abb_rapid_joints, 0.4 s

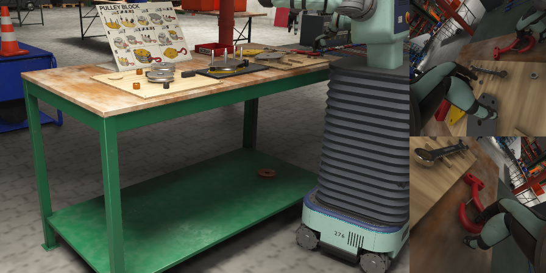R joints 28 59 -38 141 65 -124 127, 385 -240 864, 0 0 -100, 94 -34 0, 21, tips 13 15 104, 13 62 105, 5 37 62. L joints 91 43 -71 119 83 -81 82, 435 -29 990, 0 0 -100, -75 66 0, 48, tips 13 2 104, 13 -81 105, 5 -36 63. Torso joints 231. Base. Camera -564 1888 1248, 58 -73 -35, -78 -63 1
T_ROB_R: MoveAbsJ [27.8,59.4,-38.4,141.5,64.9,-124.2,127.3], vmax, fine, tool0;
T_ROB_R: g_MoveTo 21.4;
T_ROB_R: Set_thumb [12.8,15.2,104.0];
T_ROB_R: Set_index [12.8,61.8,104.7];
T_ROB_R: Set_middle [5.1,36.6,62.2];
T_ROB_L: MoveAbsJ [91.3,43.2,-71.2,118.6,83.4,-81.1,82.2], vmax, fine, tool0;
T_ROB_L: g_MoveTo 48.1;
T_ROB_L: Set_thumb [12.8,2.1,104.4];
T_ROB_L: Set_index [12.7,-81.0,105.1];
T_ROB_L: Set_middle [5.1,-36.2,62.9];
Set_torso [231.3];
Set_base [0.0,0.0,0.0];

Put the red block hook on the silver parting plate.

T_ROB_R: MoveAbsJ [24.4,66.1,-32.8,137.7,63.1,-113.2,120.2], vmax, fine, tool0;
T_ROB_R: g_MoveTo 21.5;
T_ROB_R: Set_thumb [12.8,15.4,104.9];
T_ROB_R: Set_index [12.0,62.6,105.7];
T_ROB_R: Set_middle [5.0,36.4,62.6];
T_ROB_L: MoveAbsJ [91.3,43.2,-71.3,118.5,83.4,-81.1,82.1], vmax, fine, tool0;
T_ROB_L: g_MoveTo 48.0;
T_ROB_L: Set_thumb [12.7,2.0,104.5];
T_ROB_L: Set_index [12.5,-81.7,105.2];
T_ROB_L: Set_middle [5.2,-36.4,62.7];
Set_base [0.0,-0.1,0.0];
